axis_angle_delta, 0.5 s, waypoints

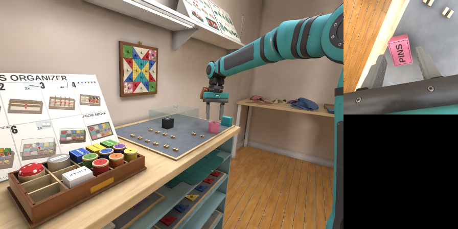R 401 -523 934, -4 11 -99, 94 33 0, 52. Camera 365 355 1136, 27 -94 -22, -96 -28 4

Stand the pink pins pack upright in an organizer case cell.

position: 0.0 0.0 -2.5
